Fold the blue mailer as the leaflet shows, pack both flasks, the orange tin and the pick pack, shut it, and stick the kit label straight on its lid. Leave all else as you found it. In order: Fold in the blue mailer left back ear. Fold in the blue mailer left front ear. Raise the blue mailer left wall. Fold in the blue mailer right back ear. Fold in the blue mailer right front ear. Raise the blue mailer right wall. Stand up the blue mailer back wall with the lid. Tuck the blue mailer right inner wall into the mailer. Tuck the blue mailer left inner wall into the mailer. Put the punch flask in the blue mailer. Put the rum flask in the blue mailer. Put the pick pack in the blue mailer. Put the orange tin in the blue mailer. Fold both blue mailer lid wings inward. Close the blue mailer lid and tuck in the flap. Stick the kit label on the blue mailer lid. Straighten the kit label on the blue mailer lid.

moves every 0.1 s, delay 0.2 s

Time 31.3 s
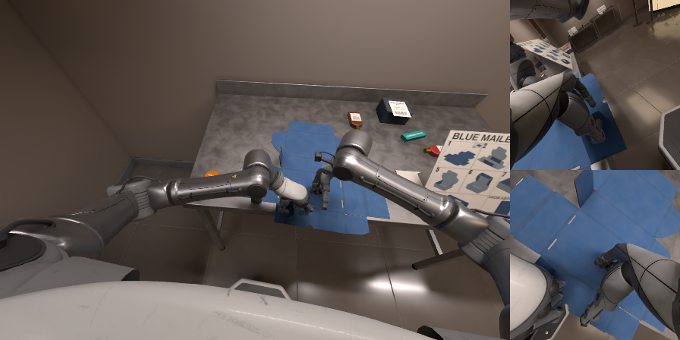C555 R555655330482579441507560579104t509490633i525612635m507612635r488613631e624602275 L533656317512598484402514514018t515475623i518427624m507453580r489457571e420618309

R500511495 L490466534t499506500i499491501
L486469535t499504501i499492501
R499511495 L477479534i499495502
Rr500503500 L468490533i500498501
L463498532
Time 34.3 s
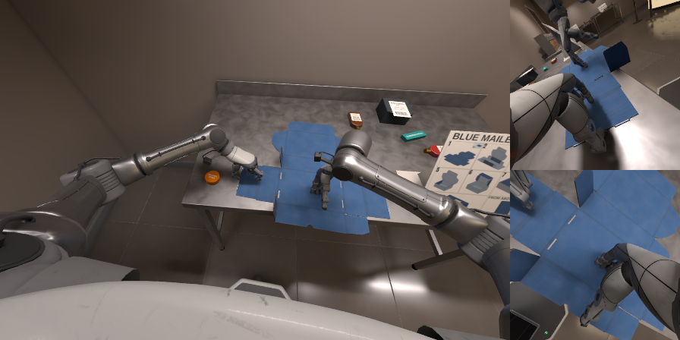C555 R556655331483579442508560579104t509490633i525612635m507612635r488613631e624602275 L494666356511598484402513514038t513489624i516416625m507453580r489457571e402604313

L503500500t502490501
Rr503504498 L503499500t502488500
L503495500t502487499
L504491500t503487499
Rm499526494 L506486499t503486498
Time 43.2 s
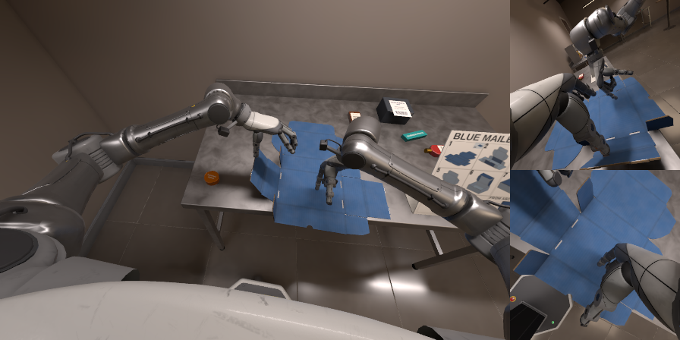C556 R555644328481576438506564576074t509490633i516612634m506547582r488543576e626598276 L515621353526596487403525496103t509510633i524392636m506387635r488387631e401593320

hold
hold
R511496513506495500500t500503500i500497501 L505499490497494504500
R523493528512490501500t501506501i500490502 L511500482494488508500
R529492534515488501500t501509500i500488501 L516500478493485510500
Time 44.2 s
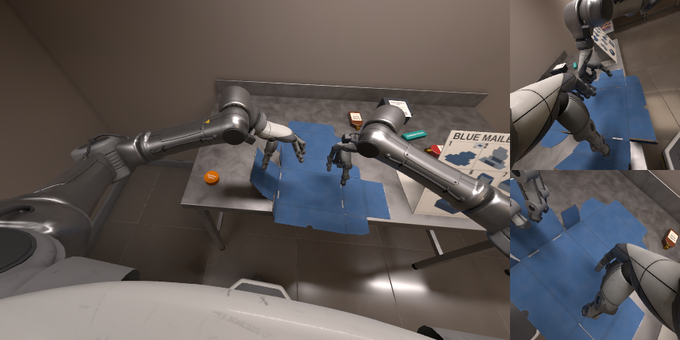C556 R571641347491590457486541590050t511504634i516593634m506547580r489544571e631592274 L523622342513597477406505467103t509510633i524392636m506387635r488387631e408595323

R536509520516488501500t501505495i500495495 L515507487493486509500
R536512516516488501500t501504495 L515508489492486510500
R537516512516488501500t501509499i501493499m500500499r500500499 L514509491492486510500
R537518510516488501500t500499500i500500499m501500500r500499500 L514510492493486510500
R536521508516488501500t500501500i500498499m500499500 L513510494493486510500
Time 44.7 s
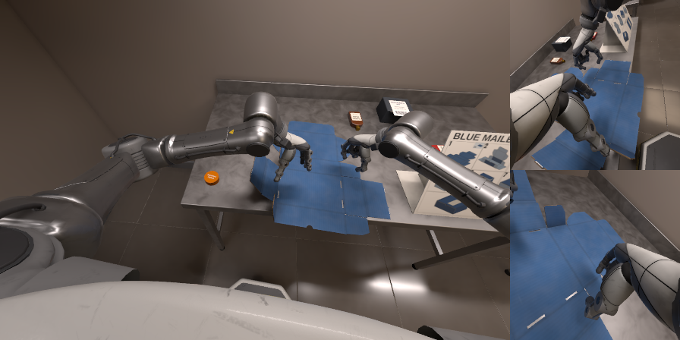C556 R589645360496598481465516592033t514516625i516584625m506547580r489544571e636590267 L531626336503594466418482445103t509510633i524392636m506387635r488387631e422598326

R532524507516488501500t500509499i501491497m500500498r500500498 L513511496493486510500
R523531504516489500500t500500498i500502500m499500500r500501500 L513512497493485510500
R513534501515490500500m500500501r500500501 L513512498493486510500
R505524499509493500500 L512512498493486509500
L512512499493486509500
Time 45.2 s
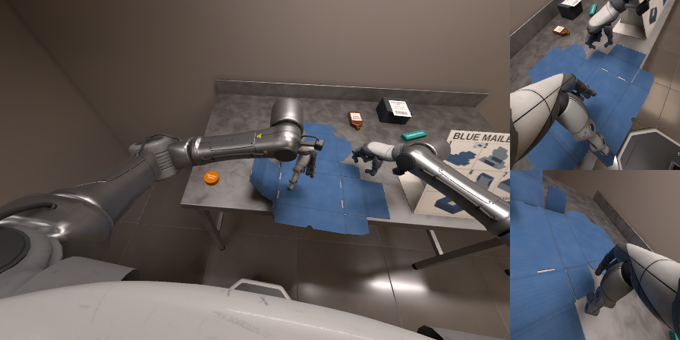C556 R604659365496600508445491583026t515521625i517580624m506547579r489544570e639593257 L538632333497588453441460430103t509510633i524392636m506387635r488387631e436599328

R499499499501500500500 L512513500493486510500
L513513501493486510500
R499499499 L514514501493486510500e528495501
R498500499 L512513501493486509500e523487506
R497506499 L507507501496491505500e513487506
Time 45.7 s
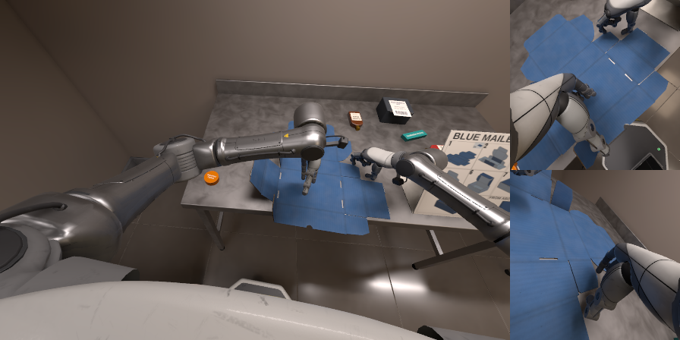C555 R605663365495599514442486580033t514517624i516584625m507547580r489543572e638595255 L545639333496580440469441425103t509510633i524392636m506387635r488387631e450599327

R496511499
R493508500
R490502500
R488502501
R487502501500499500500t500501501 L498500500
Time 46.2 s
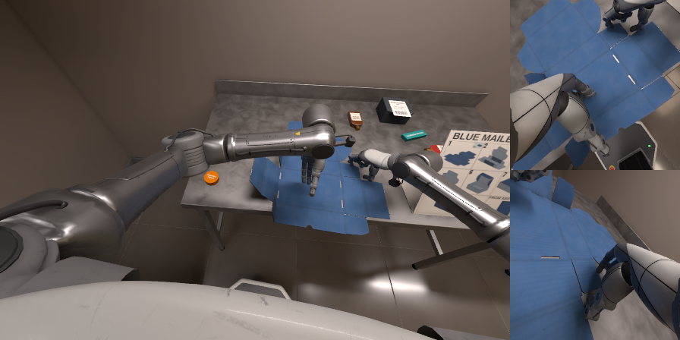C555 R604666366495599514442486580033t514516624i516584625m507547580r489543572e637597256 L548642333497576435481436426103t509510633i524392636m506387635r488387631e456596329

R481502501499495501500 L489500501
R474502501498491502500 L479500503
R470502501498488502500 L473499505
R469502501498488502500 L473499505
R470502501498488502500 L474499504
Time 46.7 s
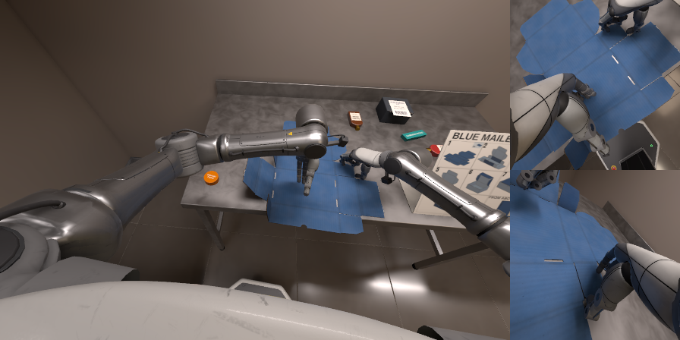C555 R595666367493599511435487575033t514517624i516584625m507547580r489543572e634598260 L542642334497576435481436426103t509510633i524392636m506387635r488387631e452596329

R471502501498488502500 L474499503
R471502501498488502500 L474499504
R470502501498488502500 L474500504
R470502500498488502500 L474499504
R470502500497488503500t500502501 L473499504
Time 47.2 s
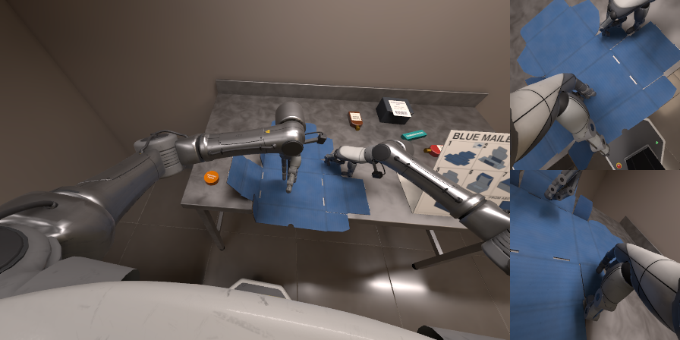C555 R581666368489599505421488560033t514516624i516584625m507547580r489543572e630598270 L529642337498576435481436425103t509510633i524392636m506387635r488387631e439597329

R471501500497488503500e483500523 L473499503
R471501501498488502500t500502502 L474500504
R471501501498487502500 L475499504
R471502500498487502500 L474499504
R471502500498488502500 L473500504
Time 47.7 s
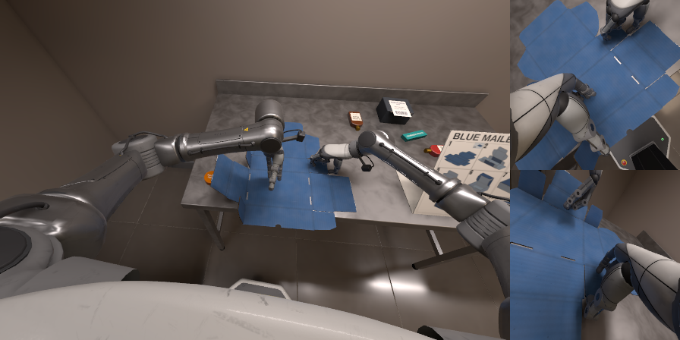C555 R567666369486599498410488542032t514517624i516584625m507547580r489543572e623597280 L516642339498576435481436426103t509510633i524392636m506387635r488387631e427597327

R471502500497488502500 L474500504
R471502501497488503500 L474499504
R475501500498489502500t500502500 L476499503
R493499497499493501500 L485499502
R511493495 L495499500
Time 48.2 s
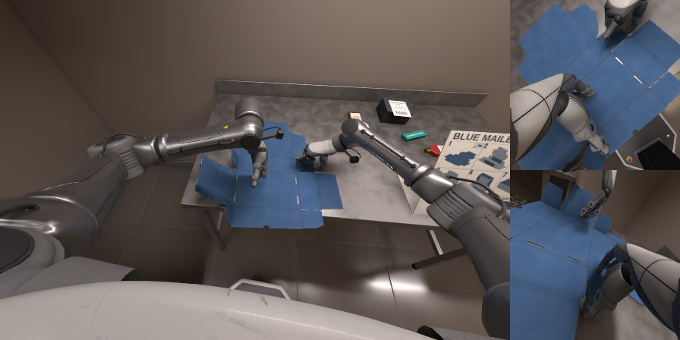C555 R553666369484598490403487522032t514517625i516584625m507547580r489543572e612598290 L503642341498576435481436426103t509510633i524392636m506387635r488387631e415596325

R515479496 L500499499
R508469497500500501500t500499500
R502476498e507488503
hold
Rt500499499
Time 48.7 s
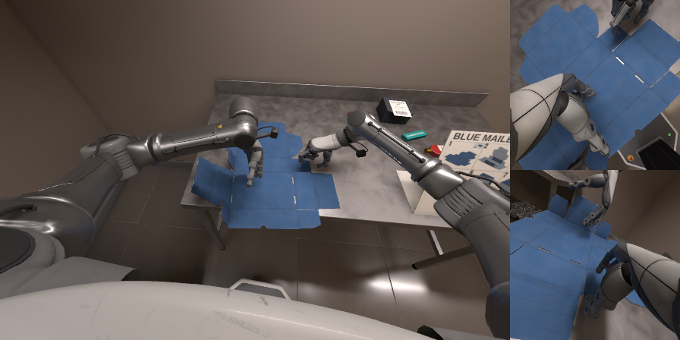C556 R556657368484598489403486518031t514518625i516584625m507547580r489543572e614595291 L500642341497576435481436426103t509510633i524392636m506387635r488387631e412595324

hold
R500499500500499500500 L500501497500499500500
R499498506500496500500 L504508486500494500500
R497497512500492500500 L508517474500490500500
R496497515500490500500 L507524472500490500500
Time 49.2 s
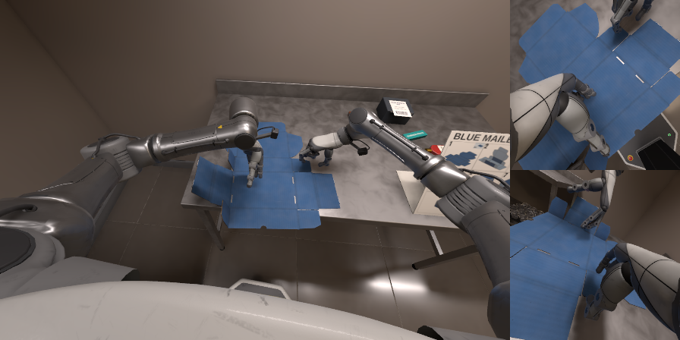C556 R556657368484598489402486517032t514517624i516584625m507547580r489543572e615593291 L500642340498576435482436425103t509510633i524392636m506387635r488387631e412596324

R497498515500490500500 L504527477500492500500
R498498509 L502524483
R499498502500498499500 L500518489
L500509494
Lr500498500
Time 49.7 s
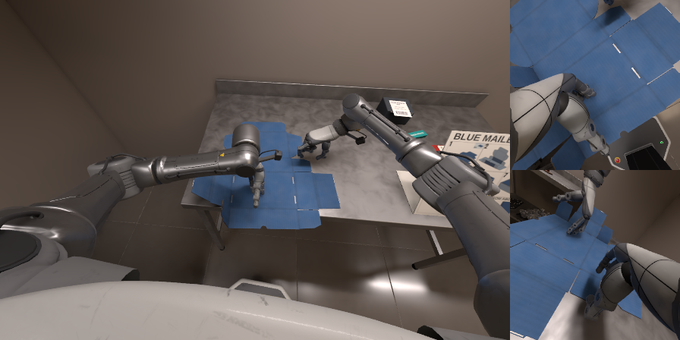C556 R555656375485598486401485504033t514517624i516584625m507547580r489543572e604590301 L504654329507576435492436424103t509510633i524392636m506389635r488388631e412605316

hold
Lm500496501
Lr500497500
L500506496r500496500
L500508495m500494500
Lm500493500r500495499
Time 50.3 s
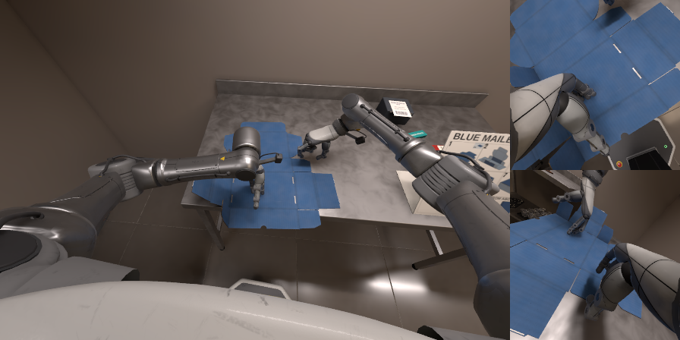C556 R555656375486598486401486503033t514517624i516584625m507547580r489543572e604589302 L504655330506578438492438422102t509510633i524392636m507390635r489389632e412606316

Lm500492500r500494499
Lm500491500r500493499
hold
R499501499 L499508495m500490499r501492498
R497513499 L499509495495500499500m500489499r501491498
R496525499 Lm500488499
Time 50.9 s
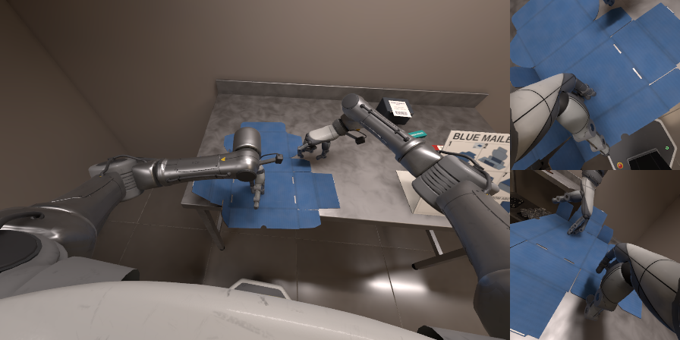C555 R555656375486598487401486504033t514517624i516584625m507547580r489543572e604590302 L504655330506579439493439421102t509510633i524392636m506391636r488390632e412606316

R495525499 L499510496r500490498
R496518500 Lm500487499
R493509500 Lm500486498r500489497
R489503500 Lm500484498r500488497
R490500499t500500501 L499509495m499484498r500487497
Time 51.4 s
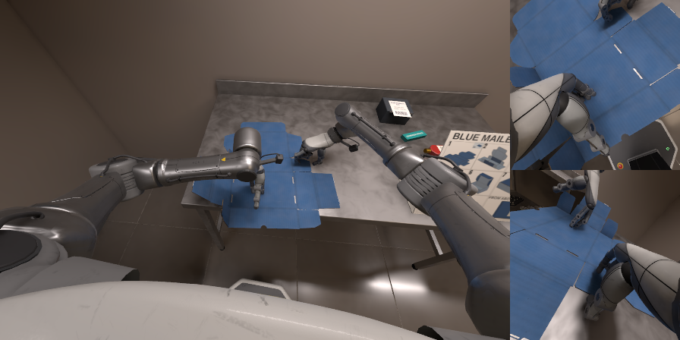C555 R553666375485598486401486504032t514517623i516584625m507547580r489543572e598593304 L504655331506579439493439421102t509510633i524392636m507392636r489390632e413606317

R494500499 Lm499483498r500487496
Lm499483497r500487496
R497500500 Lm499483497r500487496
Rt501504501 Lm500482497r500486496
R498498500t501505501 Lm500482497
R498495500t501506500 Lm500481497
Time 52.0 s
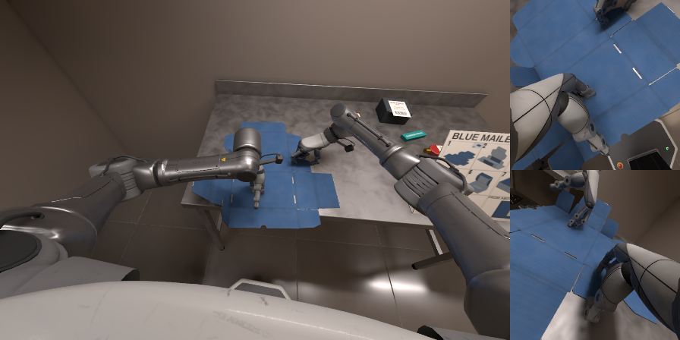C555 R550666376486598487401487504036t513514624i516584625m507547580r489543572e596594304 L504655330506579439493439421102t509510633i524392636m506390635r488389632e412606317

R497491499t501507500 Lr501486496
R496486499t501507499 L499509497m500480497r501485495
R494483500t502508499 L499508496
R492482500e505492503
R489482500t502510498 Lm500480496r501485495
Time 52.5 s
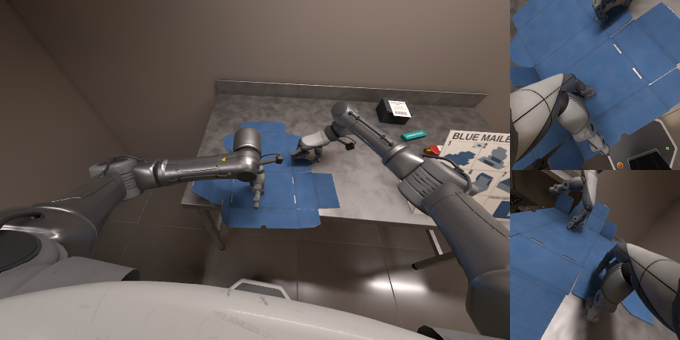C555 R550663376486598487401487504036t513513625i516584625m507547580r489543572e598593304 L504655330506579439493439421103t509510633i524392636m506390635r488388632e412606317

R487483500 Lm500480496
R488485500500499501500t502511498
R501490499t502512498 Lm501480496r501487496
R514497499t502512499 Lm501480496
R517510500
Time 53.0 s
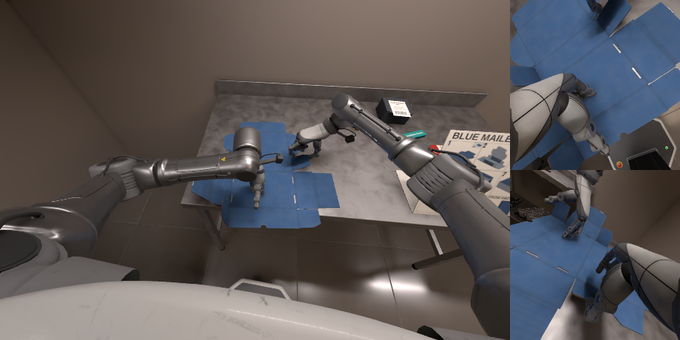C555 R546654376486598487401487503036t513514624i516584625m507547580r489543572e601590304 L504655330506579439494439421103t509510633i524392636m506388635r489386631e412606317

R512521501t499496501 L499509498
R507528501t499493501 Lr500488496
R505527501t499493501 Lm500479496
R499518500 L499508498
R493508501
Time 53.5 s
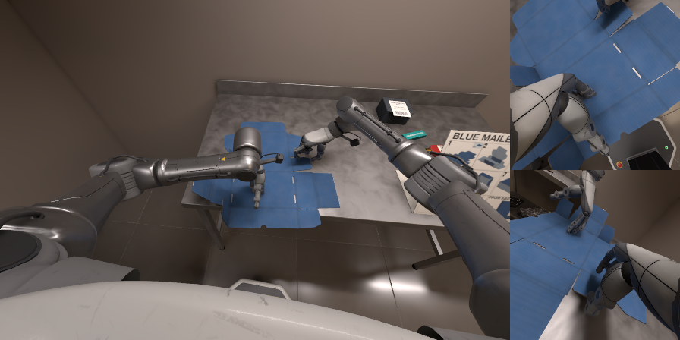C555 R552660376485598486401486503029t515521624i516584625m507547580r489543572e600592304 L504655330506579439493439421103t509510633i524392636m507388635r489386631e413606317

R486500503
R481494504t501502498i500498498 Lr500489497
R480485503t500503499i500497499m500500499r500500499
R481478502t501510498i501490498m500500497r500500497e503491504
R476473501t501518497i502482496m500500496
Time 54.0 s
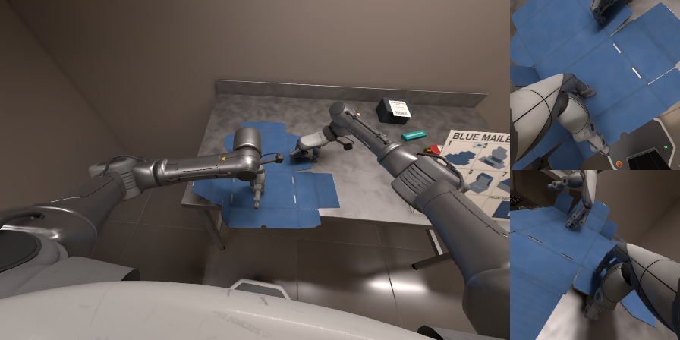C555 R548664377486598486401486503032t514517624i517584625m507547580r489543572e595593306 L504654330506578438493439421103t509510633i524392636m506388635r489386631e413606317

R468474500t501521495i503481494r500500497
R463485500t501522494i503482493m500500497r500500497 Lr500490496
R461498501t499495501i499507503m500500502r500500503
R463510501t498487504
R469518500t498489504i498510505 Lr500491497
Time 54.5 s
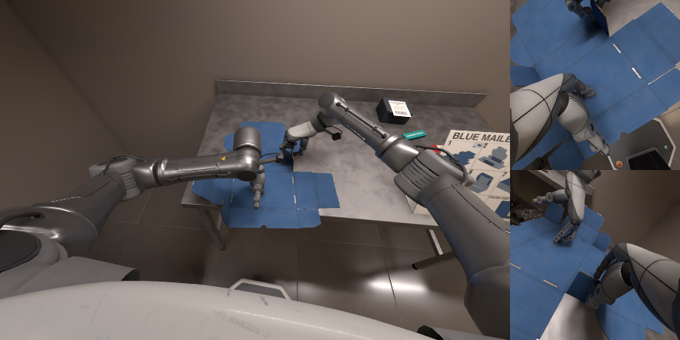C555 R533653378486598487401486503000t518538619i520562618m507547576r489543568e594590308 L504654330506578438493439421103t509510633i524392636m506388635r489386631e413606317

R479523500t499494502i499502502m500500502 Lm501478495
R489521500t500499500m500500502
R504506500t500504499i500498499 Lm501478495r499492498
R516490501t501512497i501491496m500501498r500501498
R523481503t502520494i503483492m500500496r500500497e518489500
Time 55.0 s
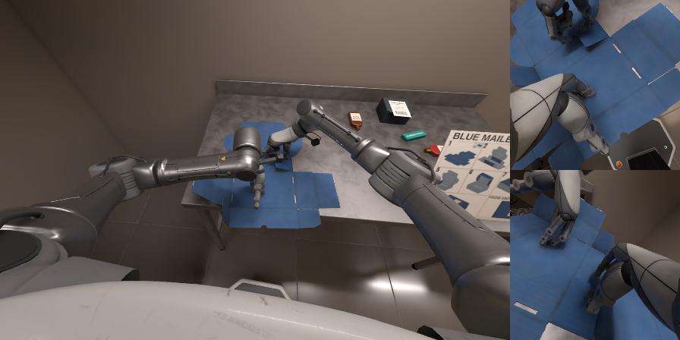C555 R520662378486598486401486503017t516526623i517572624m507546579r489543572e583594310 L504654330507578438493439421103t509510633i524392636m506388635r489385631e413606317

R525481503t502521493i504481491r500500497e517488501 Lr499493498
R530487504t502521492i504482491m500500497r500500497e515490500
R536495504t500509498i502488496m500500497r500500497e512493499
R531502504t499505500i501490498m500500497r500500497 Lm501478495r499495499
R519507503t499504500i502489497m500500497r500500497 Lr498499500
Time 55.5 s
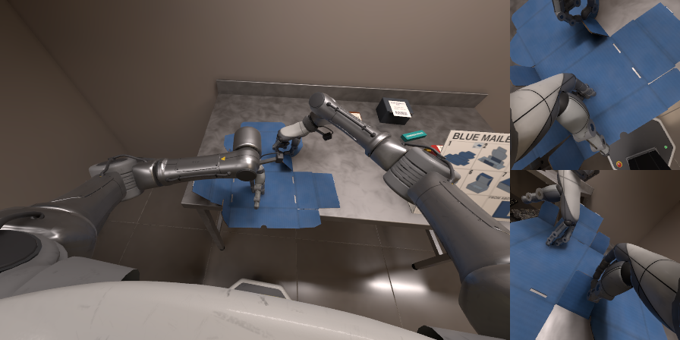C555 R530654379485598487401485503000t519546617i520562619m507547576r489544568e591590309 L504654330507578438493439421103t509510633i524392636m507387635r489385631e413606317

R511511503t499505499i502488496m500501497r500501497 L499511498m499482496r498500501
R508513503t499506498 Lm499483497r498502501
R508513502t499507498i501487496r500501499 Lm499483497r498502501
R508514502t499507498r500501499 Lm499484497r498503501
R507514502t499507498 Lr498503501
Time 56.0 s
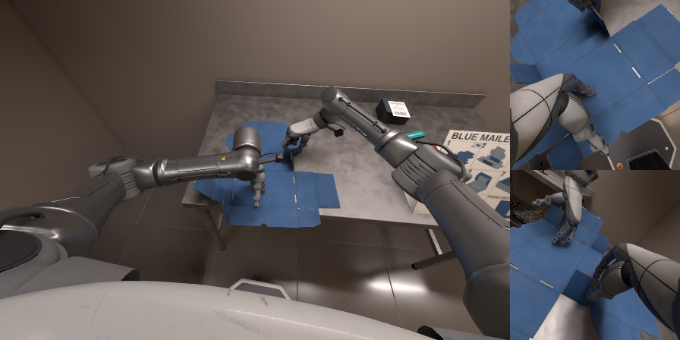C555 R537651381485598487401485502000t519546618i521562619m507548571r489544563e594588310 L504654331507579439492440421103t509510633i524391636m508385635r489382630e413606318

Rt499507498 Lm499484497r498504501
Rt499507498 Lr500502500
Rt499507498 L500511497m498485498r501501500
R506514501t499507498i502488497
R506510496502501499500t499507498 Lm498485498
R506505488505501499500t499507498
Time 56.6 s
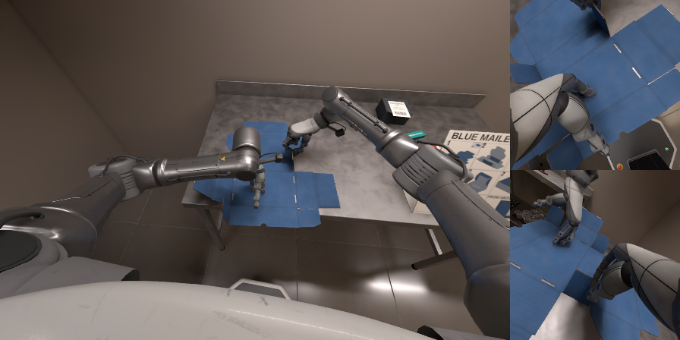C555 R538651381485598487401485502000t519545617i520562618m507548571r489545563e595588310 L504654332507579439492440420103t509510633i524391636m507386635r488387631e413607318

R505501477508500499500t500508498 Lm498484498
R502498465511499499500t500509497i502489496 L499509494
R500499458512499500500t500510496 Lm498480497
R499504457512500501500t500510496 Lm498480497r501497499
R499511459512500501500t501514494i502487495e530514461 Lm498480497
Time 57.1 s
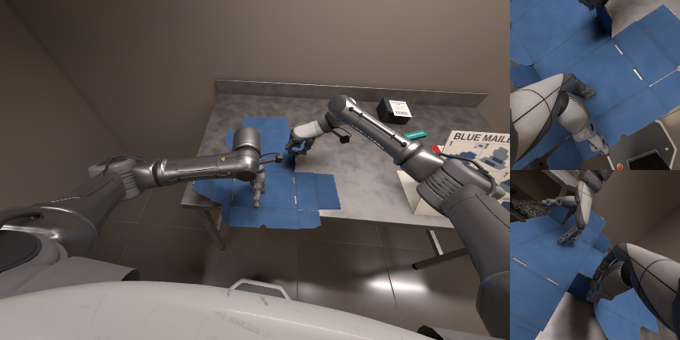C556 R539648373487599499401487502000t519543619i520559619m507548571r489545563e609591298 L504655330507579439492439421103t509510633i524391636m507390636r488389632e412606316

R499517463512499500500t501515494i502486494 L498510495r501498500
R499520469511499500500t501516494i503485494m500500499 L498511495r500499500
R499521476509500500500t501517493i503484492 Lr500501500
R499518485505500500500t501518493i503483491r500501499
R499514492t502519492i504481489
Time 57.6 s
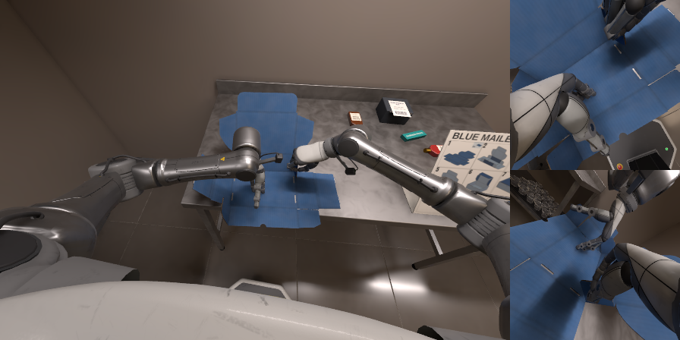C555 R539651356487597522401487498000t519543619i520559620m507548570r489545563e624598280 L504655331507579439492440421103t509510633i524391636m506387635r489386631e412606317

R499510497t502520491i504480488m500501499 Lm499482497
R500505502t502520491i504479487
R502496512t502521490i504479486r500500499
R503488523t501516493i503483490
R504488532t500506498i501494497r499500500 Lm499482498
